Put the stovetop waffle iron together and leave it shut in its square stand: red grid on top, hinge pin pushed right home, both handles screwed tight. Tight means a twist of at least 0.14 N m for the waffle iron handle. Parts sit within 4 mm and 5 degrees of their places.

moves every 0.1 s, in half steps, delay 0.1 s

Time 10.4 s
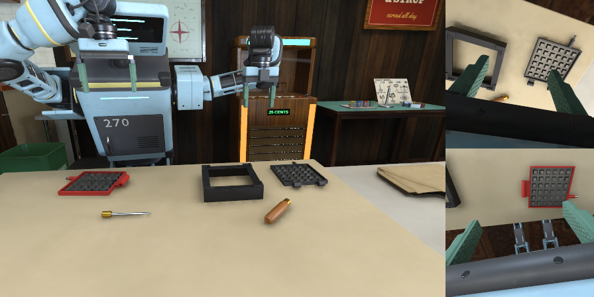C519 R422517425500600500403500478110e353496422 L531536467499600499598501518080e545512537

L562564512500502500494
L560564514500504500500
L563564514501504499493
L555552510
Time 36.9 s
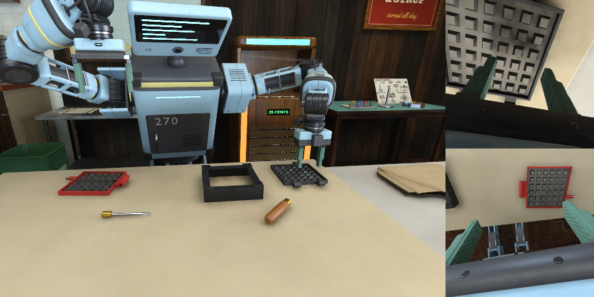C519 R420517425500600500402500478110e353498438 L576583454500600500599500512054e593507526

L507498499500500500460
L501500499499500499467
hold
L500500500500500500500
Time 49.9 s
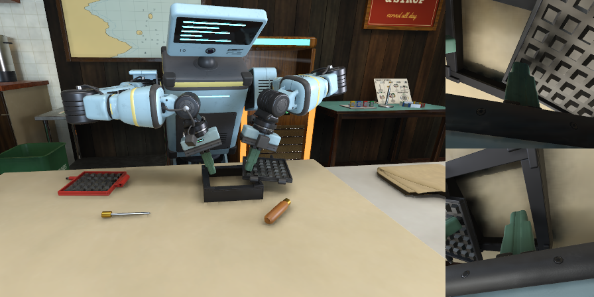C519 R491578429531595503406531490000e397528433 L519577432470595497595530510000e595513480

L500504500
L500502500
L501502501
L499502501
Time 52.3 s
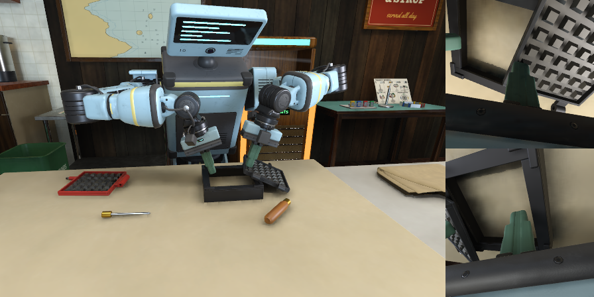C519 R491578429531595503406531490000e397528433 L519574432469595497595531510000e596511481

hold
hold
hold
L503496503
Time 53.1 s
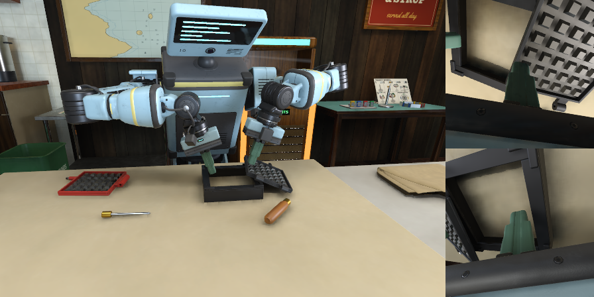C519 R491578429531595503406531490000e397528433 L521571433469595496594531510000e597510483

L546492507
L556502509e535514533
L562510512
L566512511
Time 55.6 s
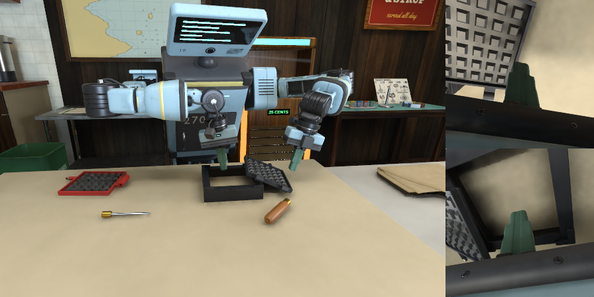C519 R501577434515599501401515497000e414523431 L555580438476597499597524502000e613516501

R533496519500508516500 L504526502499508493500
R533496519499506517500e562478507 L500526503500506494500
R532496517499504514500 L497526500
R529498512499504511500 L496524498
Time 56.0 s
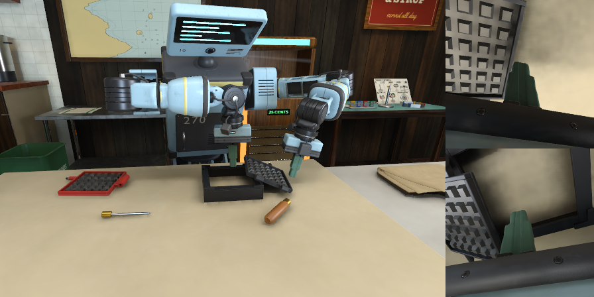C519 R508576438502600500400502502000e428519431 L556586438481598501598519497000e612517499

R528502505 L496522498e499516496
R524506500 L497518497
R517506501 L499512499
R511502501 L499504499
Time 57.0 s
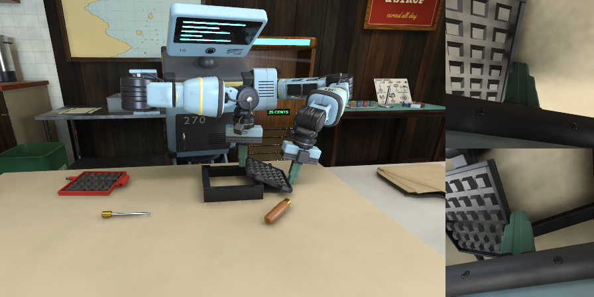C519 R515577440499600500400499504000e439519433 L555591438481598501598519497000e611520497

R504498496
hold
L499502501
R503500500
hold
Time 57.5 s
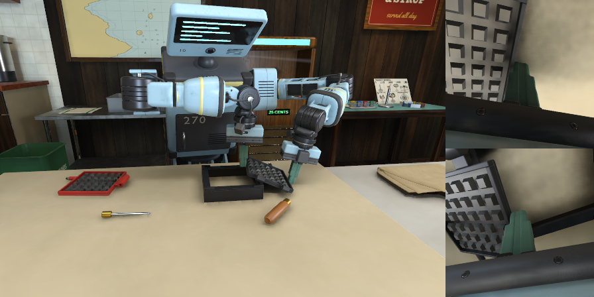C519 R515577439499600500400499504000e439519434 L555591438481598501598519497000e611520497

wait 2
R507502499 L493498501
R511504501 L489496502
R514506501 L486496502
R516506500 L483496502
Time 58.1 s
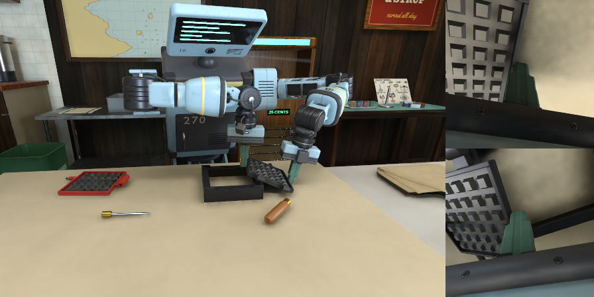C519 R516577439498600500400498504000e440519434 L555591438482598501598518497000e611520497

R518506500 L480496502
L477496501
R520506501
hold
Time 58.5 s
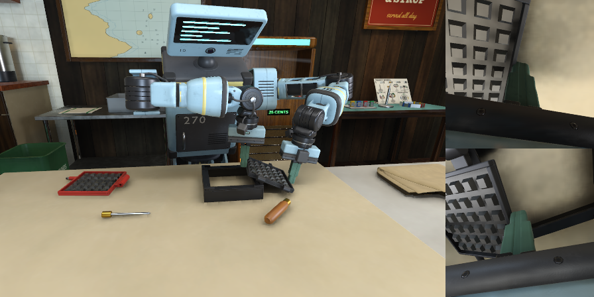C519 R516577439495600500400495503000e441519434 L555591438483599500599517499000e611519497

R521506500
hold
hold
R520506501
R518506503499502490500 L477494501
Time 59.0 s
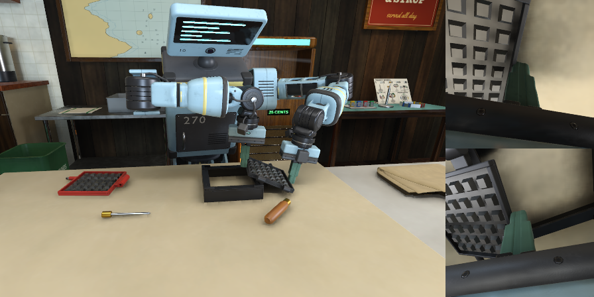C519 R516577439495600500400495503000e442519434 L555591438484599500599516499000e611519496

R517506501 L477492501
R516504500499500487500 L477488501498504507500
R516504500500498484500 L476484503499504508500
R513502499500498484500 L474478501499504508500
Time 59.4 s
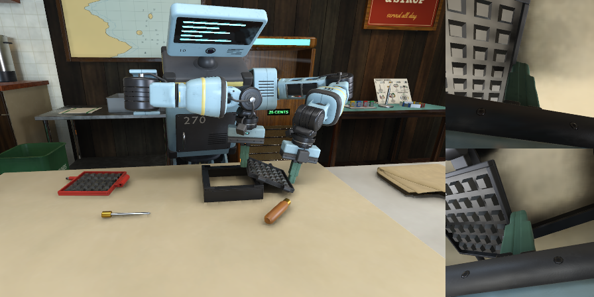C519 R516577439497600500400497503000e440519434 L555591438483599500599517499000e611519497

R511502498500498482500 L474474501499502508500
R511500498498498480500 L474472501498502510500
R513498497498498480500 L473472503498502510500
R511500498500498479500 L470472502498502510500
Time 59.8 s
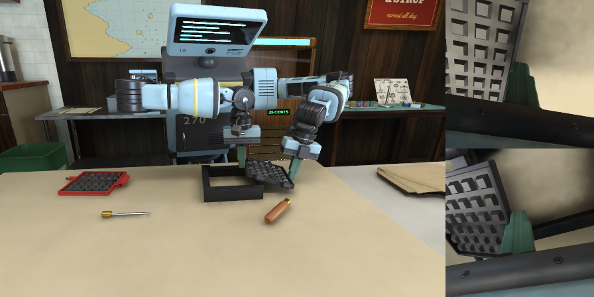C519 R514577438505600500400505501000e435520433 L555587438481598500598519500000e611518498

R509500498500498479500 L466472501499502511500
R507502496500498479500 L462472499498502513500
R506504495500496479500 L460474498498502513500
R503504495500496479500 L459474499498500513500
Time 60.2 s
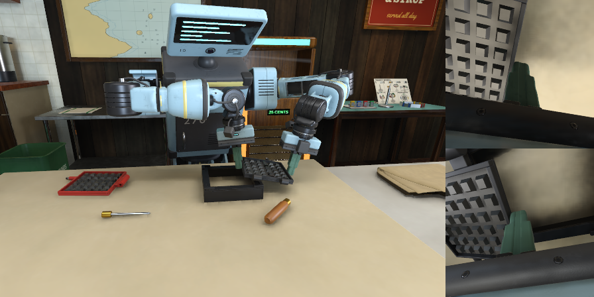C519 R511578437513599500401513499000e428522431 L553583438479598500598521501000e611516498

R503502495501498477500 L457476500499500514500
R502500496501498480500 L456480499
R500498494501498483500 L456484499498502513500
R498498494501498486500 L455488497498500513500
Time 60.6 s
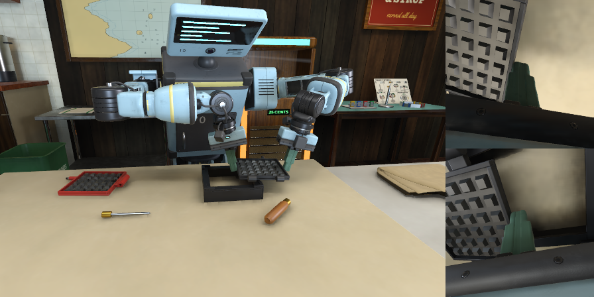C519 R507579435521598501402521497000e420525430 L549579437476597499597524503000e610515497

R496498493499498487500 L455492497
R496496493501498489500 L458494497498500510500
R498494494501498489500 L459496499
R500494497499498490500 L463496501
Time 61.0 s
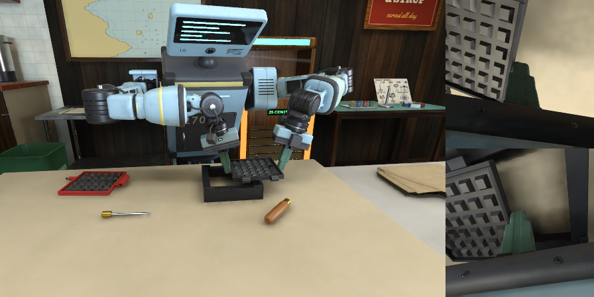C519 R503580433524597502403524495000e413527431 L544578436474596498596526506000e609514495

R503496497 L466496501499502508500
R509496498501500492500 L470498500
L473498500
hold
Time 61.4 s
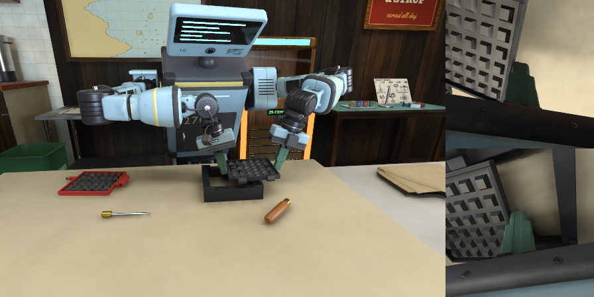C519 R500580433524597502403524494000e410528431 L542578436473596498596527506000e608513494

R518492503 L479498503498502507500
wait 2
L477498501
hold
R517492501 L477498501
R513492499501498492500 L474500501
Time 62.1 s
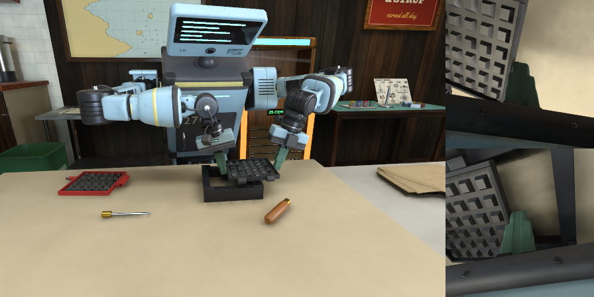C519 R500580433524597502403524494000e410528431 L542578436473596498596527507000e608513494

R510492499 L470500500499502508500
R509492498 L467500499
R507490499501498492500 L467500499498502510500
R504490499 L465500499499500511500
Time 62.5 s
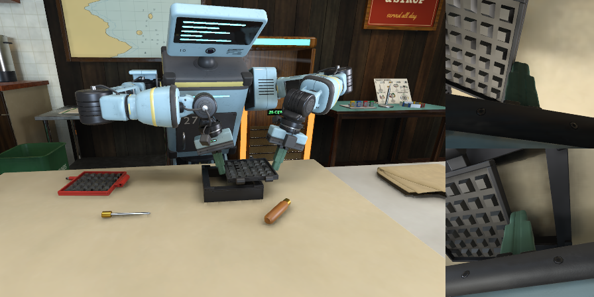C519 R498580432524597503403524493000e408528431 L540578435473596498596527507000e607513493

R503490497499498493500 L463498498
R503492497 L463498498498500510500
R503492497498498491500 L462500499
R499494499 L459500499499502508500
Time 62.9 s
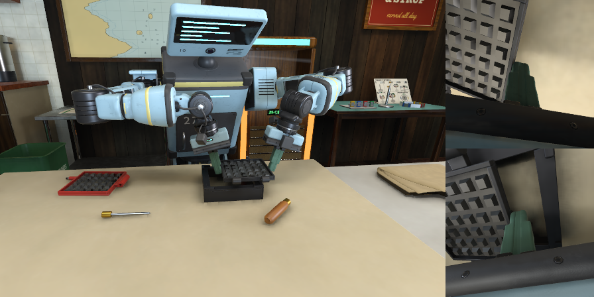C519 R495579431523597503403523491000e405527431 L537579435471596497595529509000e606513491

R495494497501498492500 L455498497
R490496495 L453498496499502508500
R489496497 L456498496
R490496498 L460498498499502508500
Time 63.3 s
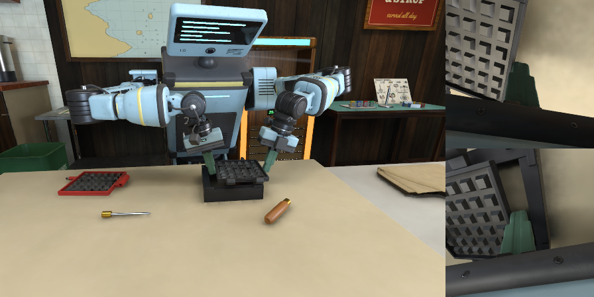C519 R491579429523597503403523490000e400528432 L533579434470595497595530509000e603513488

R492498499 L463498498
R496498498 L468496497
R500496497 L470496497
R504494499 L472496498
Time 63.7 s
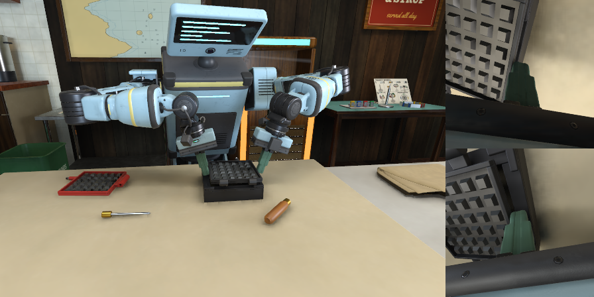C519 R486579429524597503404524490000e396528434 L528580433469595497594531510000e601513486

L476496500
L479496500
hold
R515496502499498493500
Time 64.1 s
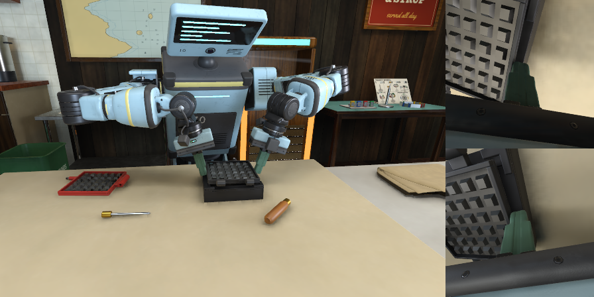C519 R484579428524597503403524490000e394528434 L526580433469595497595531510000e600513484

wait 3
R518496503
hold
R517496504499500493500 L480496502
R517498504 L479498500
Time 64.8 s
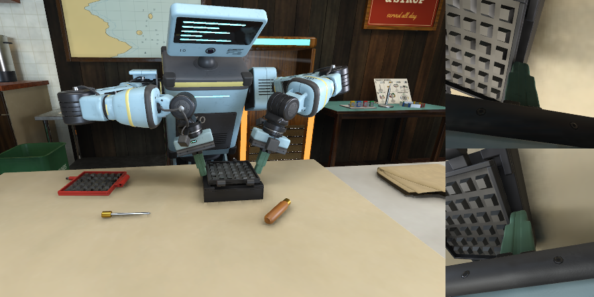C519 R484580428523597503403524489000e395528434 L526580433469595497595531510000e600513484

hold
R515498502 L479498500
R515500502499500493500 L479498500
R518500503 L480500502
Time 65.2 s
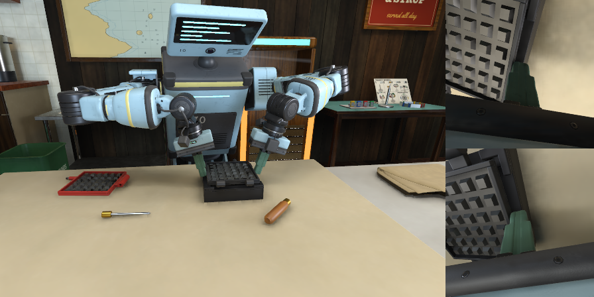C519 R484580428523597503403523490000e394529434 L526580433469595497595531510000e599513484

R518500503 L482502500
R518500503
R517500504 L480500502
R517500504 L480500502
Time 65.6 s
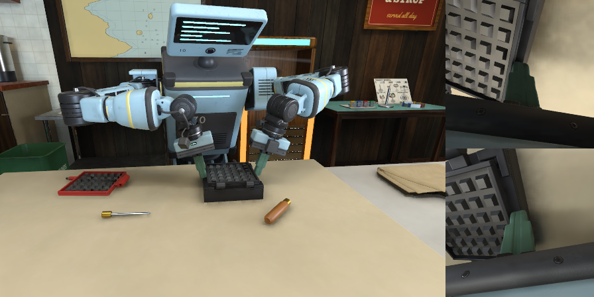C519 R484581428523597503403523490000e395529434 L526581432469595496595531510000e599513484

R517500504 L480500502
R518500503 L480500502
hold
L479500500
hold
L480500502
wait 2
R514498504 L482500500
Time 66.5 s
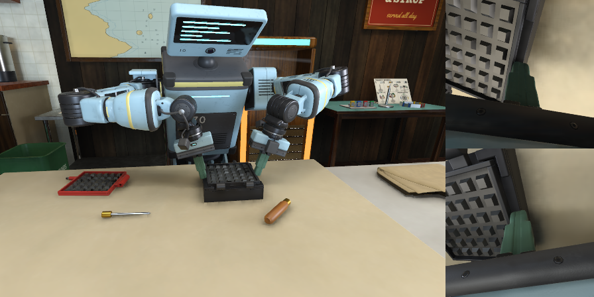C519 R484582428523597503403523490000e395530434 L526581432469595497595531510000e599513484

R511498503 L484500500
R507498502 L490498501
R504496502 L494496502
R499488501 L499488501
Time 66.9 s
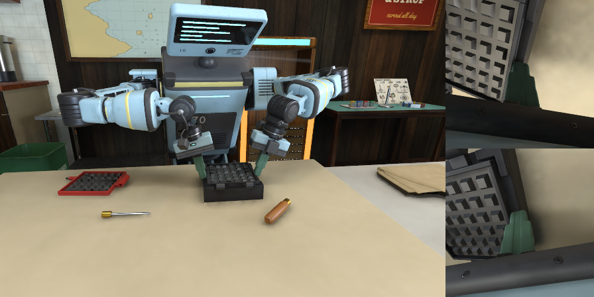C519 R484582428524597503404524489000e394530434 L525581433468595497594532509000e600513484

R496478501 L503478503
R493474501 L507472505
R492474499 L511474503
R490474498 L511474501
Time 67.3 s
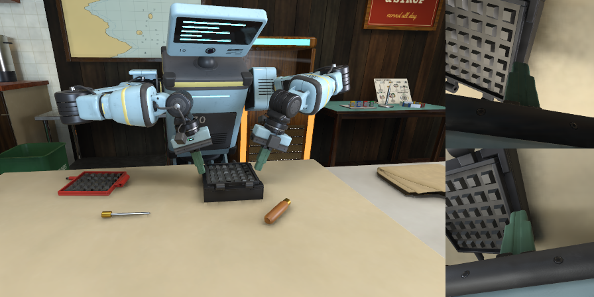C519 R483577428526597502404526489000e392528435 L526577433467594496594533509000e601512486

R490474498 L510474499
R490472498 L510474499
R492472499 L510474499
R493474498 L508474501
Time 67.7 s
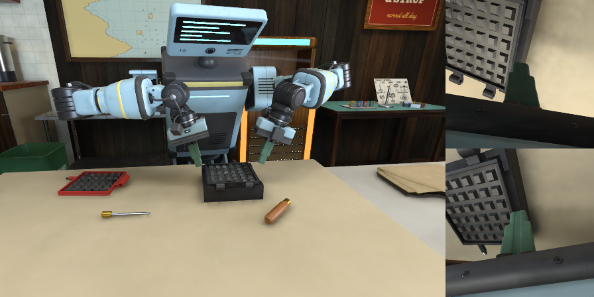C519 R481571428526596502404526489000e390526435 L529571433466594496594534509000e602509488

R493478498 L506478500
R493482501 L504482502
R493486501 L503486500
R496492498 L503490500
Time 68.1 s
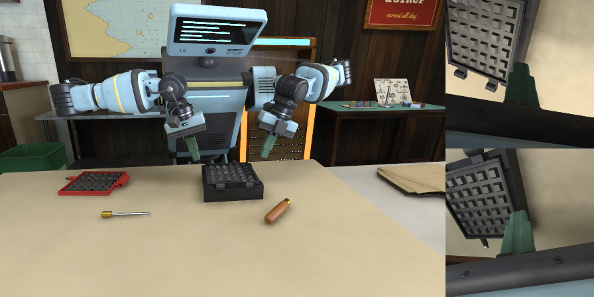C519 R479566428526596502404526489000e389524436 L530566434466594497594534509000e603507489

R499496499 L503494500
R500498500
hold
hold
R496500501500502500500 L500498500
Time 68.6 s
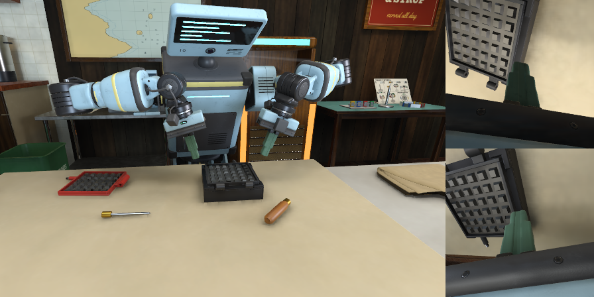C519 R479566427526596502404526489000e389523436 L531565434466594497594534509000e603507490

R489502502503506500500
R479502503503512500500e481494509 L501496499499500501500
R471504504503516500514 L503494500500500503514e507508505
R460504506504520502507 L503490500500500503507
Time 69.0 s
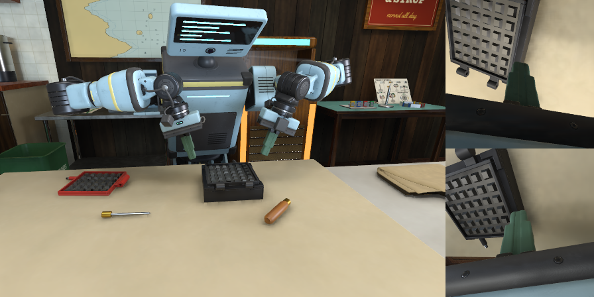C519 R475566428526596502404526496000e386523437 L531564433466594496594534508000e603506490

R449508508507526502507 L504488499500500503507
R439508509507530502500 L504484499500500503500
R433510512507532502500 L504484499498500504505
R434508513507532502500 L507484499498500504500
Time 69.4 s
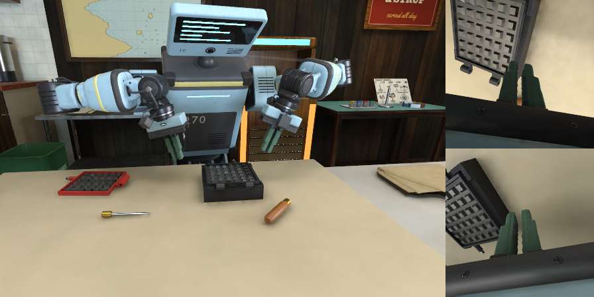C519 R463568430525597501405525517008e376523442 L532562433464593496593537508011e604507491

R434506513507532502504 L509484498500500503503
R436508512507534502500 L507484499500500503500
R434510510507534502503 L504484502498500504503
R433508512507532502500e452496551 L504484502498500504500
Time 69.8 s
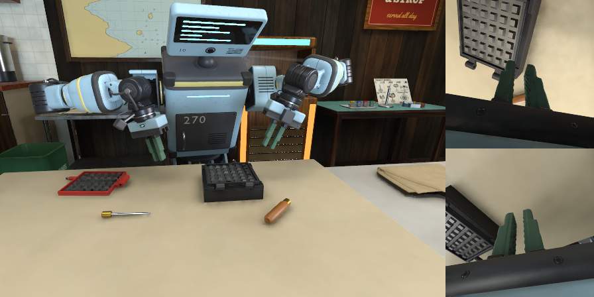C519 R450569432525597500411523539012e363525452 L533558433461592495592539508014e606506493

R431506513508532503503 L506484500498500504503
R433506512508532503500 L506486498500500503500
R433508512507532502500 L507486496501500504503
R431506510507534502500 L507484496
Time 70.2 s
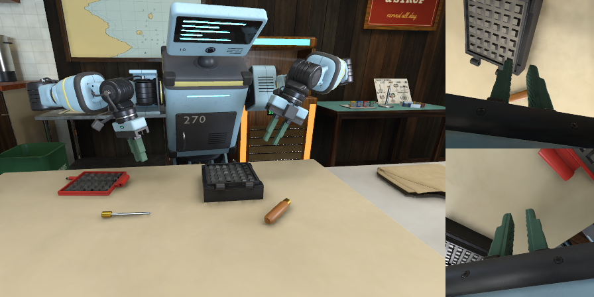C519 R434571435523597499425518564018e352525464 L534555433458591494590542508023e607506495

R431504510507534502505 L507484499498500504503
R433506509507532502500 L504484499498500504500
R434508510507532502500 L506486498498500504503
R433508512507532502500 L506486498
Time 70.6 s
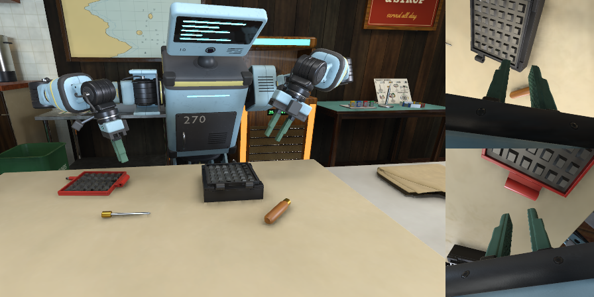C519 R418572437522598499444514582023e343525478 L536551433455589494589545507029e608506496

R431508513507532502505 L507484499500500503504
R433506512508534503500 L506482498500500506500e504506504
R434506510508534503503 L507484496500500506503e504506504
R433506509507532502500 L507486496500500503500e503502503
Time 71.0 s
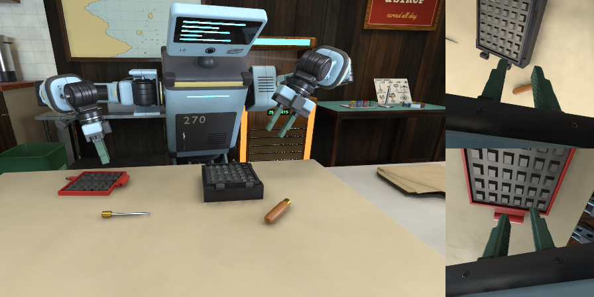C519 R405574439520598499464509593028e337526492 L537548432453588493588547507033e609506498

R430506511507532502500e488500559 L506482498500500503503
R430508511507532502500e492502555 L504486499500500503500
R431512510507532502503e494504551 L504486499498500504500
R437522510505524503500 L504484499498500504500
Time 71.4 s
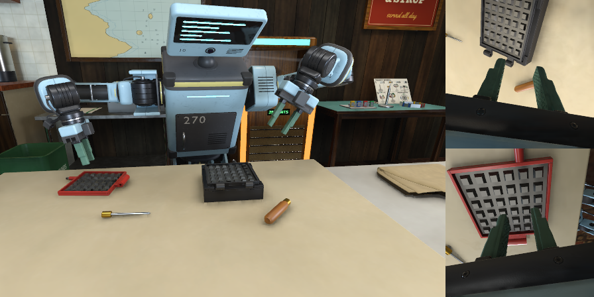C519 R388575442519598499491502600034e335526505 L539544432450587493586550507039e609506498

R444528509503514503500 L506486500500500503504
R456532507501506501500 L504488502500500503500
R467530505500502500500 L503492500
R479524503 L503496500
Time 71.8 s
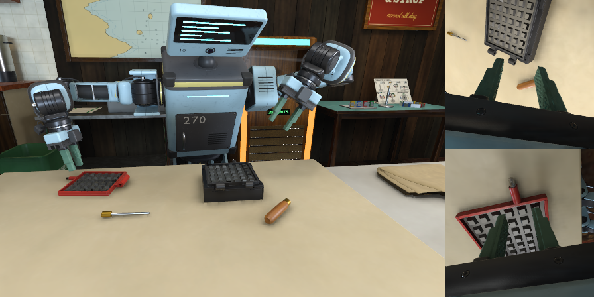C519 R377582444518598500501500600034e335526513 L539541432448585492585552507043e610506499

R487516501 L501498501
R494508500
hold
hold
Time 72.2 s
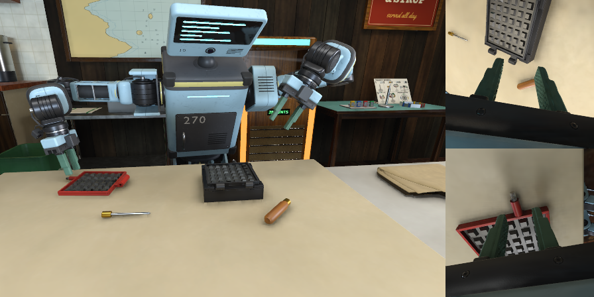C519 R374585444518598500501500600034e335525515 L540541432448585492585552507043e610506500

R500502500
R501504499
R500506497
R499510499500500500497
R499514499
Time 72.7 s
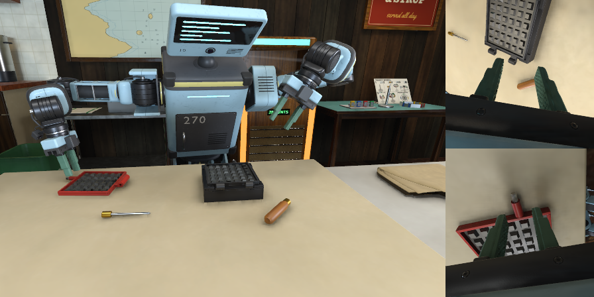C519 R374586444517598499501500600034e335525515 L540541432448585492585552507043e610506500

R500516497
R500518497
R499518499
R499516499
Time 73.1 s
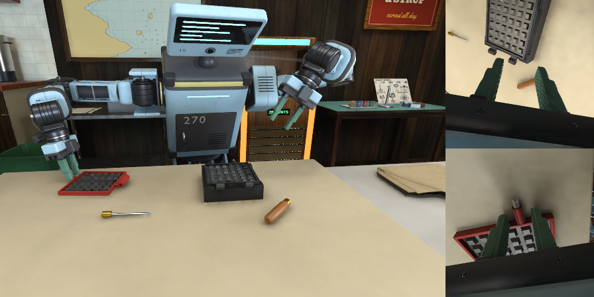C519 R374590443517598500501500600031e335525514 L540541432448585492585552507043e610506500

R500512497500500500497
R500508497
R500506500
hold
L499500499
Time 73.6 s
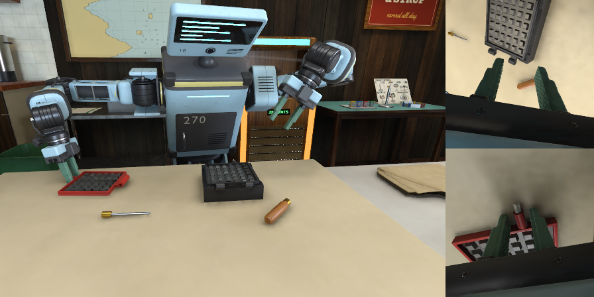C519 R374592443517598500501500600028e335525513 L540541432448585492585552507043e610506500

hold
hold
R499504501
R500502503500500500472
R500500503
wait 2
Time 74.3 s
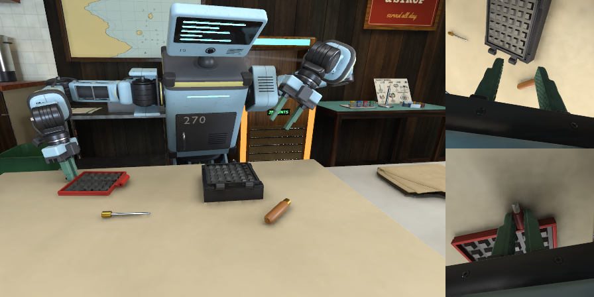C519 R374592443517598500501500600013e335525513 L540541432448585492585552507043e610506500

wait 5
R500496500500500503500
R500490497500498506500e500508494
R500486494501498510500
R502480493501496513500
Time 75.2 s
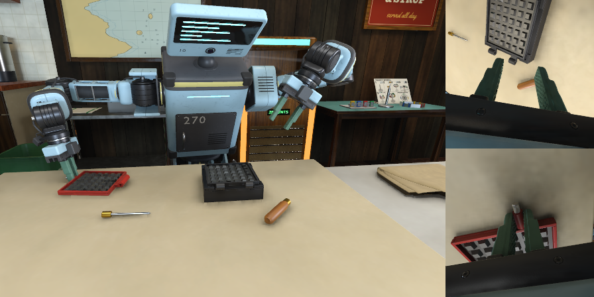C519 R374591443515599500501500600013e335526513 L540541432448585492585552507043e610506500

R502476493499496514500
R503474495498496515500
R505474493499496517500
R503474489499494517500
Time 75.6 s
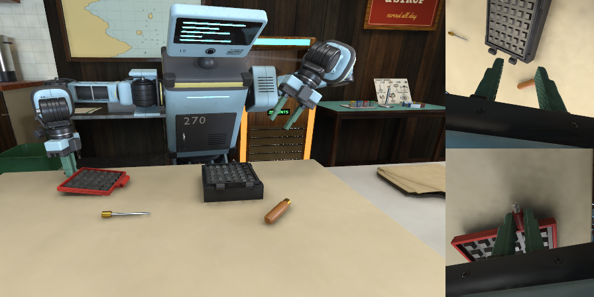C519 R374586442504600500498500600013e335526509 L540541432448585492585552507043e610506500

R504474483499490514500
R503476479499488514500
R501478477498488513500
R503478476498488513500
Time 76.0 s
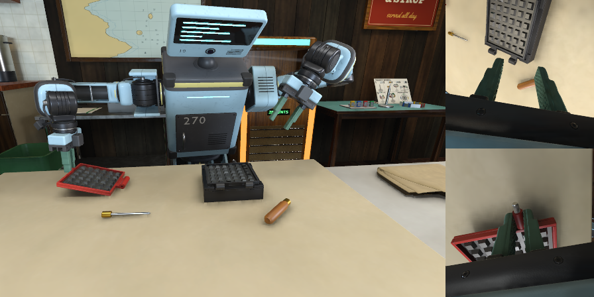C519 R375581438491600499491500600013e335526502 L540541432448585492585552507043e610506500

R504478475498486513500
R504480475498486513500
R506482476498486513500
R507482475498488513500
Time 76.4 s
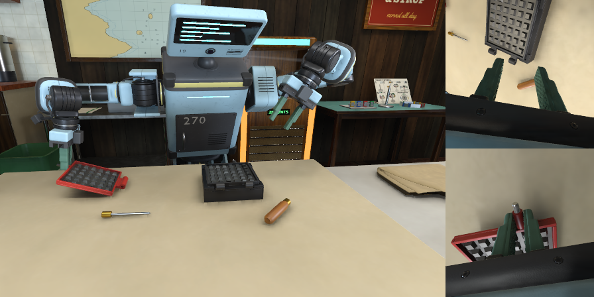C519 R375577434483598497481500598013e337526495 L540541432448585492585552507043e610506500

R508480476495488512500
R510478478495486512500
R511478479495486512500
R513480478495486512500
